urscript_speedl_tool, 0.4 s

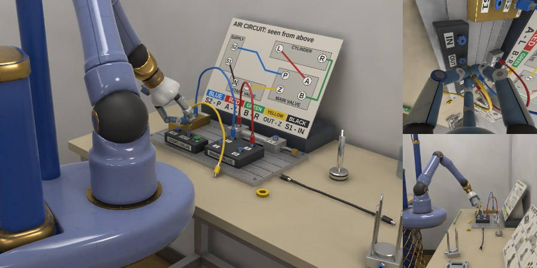R -44 634 1581, 55 82 17, 79 -58 20, 5, tips 0 -7 144, 11 3 145, -12 3 144. Base. Camera 731, 0 40 92, 100 0 0

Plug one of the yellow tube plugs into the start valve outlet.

speedl(in_tool([0.000, -0.002, 0.003, 0.01, 0.03, 0.02]), a=5)
rq_move(255)
set_thumb([0.000, -0.009, 0.005])
set_index([0.008, 0.003, 0.007])
set_middle([-0.006, 0.005, 0.007])
set_base([0.000, 0.000, 0.000])
